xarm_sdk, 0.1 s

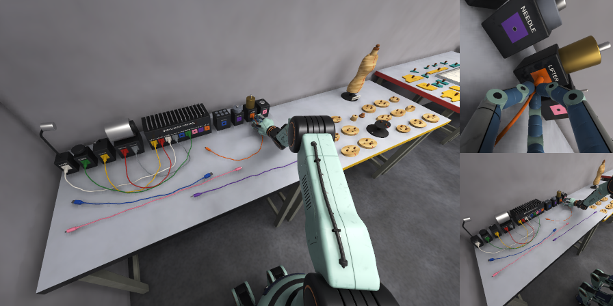R 760 -259 45, 97 4 -22, 16 -83 53, 4, tips 0 -12 148, 7 4 147, -9 2 148. Base. Camera 46 181 681, 62 -24 -75, -37 -93 0
arm.set_servo_cartesian([760.0, -259.5, 45.0, 112.5, -54.7, 73.9])
arm.set_gripper_position(21)
arm.move_thumb(0.0, -11.8, 148.3)
arm.move_index(7.3, 4.4, 146.6)
arm.move_middle(-8.6, 2.4, 148.1)
base.move(0.0, 0.0, 0.0)

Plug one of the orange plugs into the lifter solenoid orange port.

arm.set_servo_cartesian([761.9, -258.0, 45.3, 112.4, -54.7, 74.1])
arm.set_gripper_position(0)
arm.move_thumb(0.0, -5.8, 145.5)
arm.move_index(7.2, 4.2, 146.8)
arm.move_middle(-5.5, -3.5, 144.3)
base.move(-0.1, 0.0, 0.0)
